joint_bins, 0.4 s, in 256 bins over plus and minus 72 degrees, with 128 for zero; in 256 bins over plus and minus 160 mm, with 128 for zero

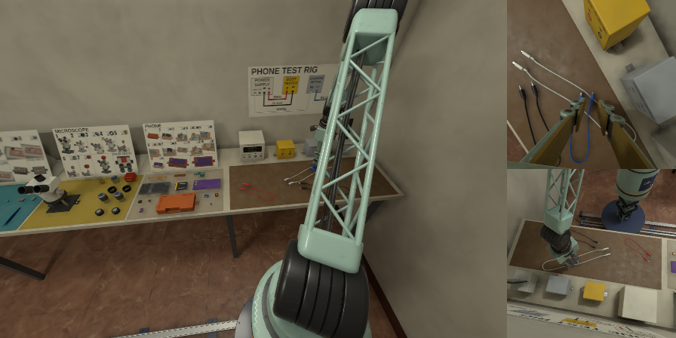R joints 63 52 95 0 33 -78, 410 -735 72, 0 1 -100, 26 -96 -1, 32. Torso joints 180. Base. Camera 40 154 830, 53 -49 -69, -68 -73 0

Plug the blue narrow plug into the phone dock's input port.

128 130 128 129 127 126 46 128 128 128 128
